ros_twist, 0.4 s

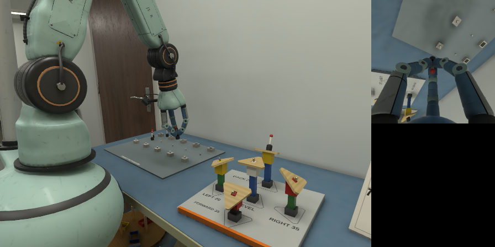R 360 14 134, 19 3 -98, 98 3 19, 2, tips 0 -11 147, 7 3 147, -7 3 147. Base. Camera -153 -591 348, 66 72 -23, 73 -68 -4

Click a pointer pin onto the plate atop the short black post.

twist: {linear: {x: 0.005, y: -0.233, z: 0.066}, angular: {x: 0.01, y: -0.25, z: 0.07}}
gripper: {position: 0.000}
thumb: {thumb_x: 0.000, thumb_y: 0.000, thumb_z: 0.000}
index: {index_x: 0.000, index_y: 0.000, index_z: 0.000}
middle: {middle_x: 0.000, middle_y: 0.000, middle_z: 0.000}
cmd_vel: {linear: {x: 0.000, y: 0.000}, angular: {z: 0.000}}
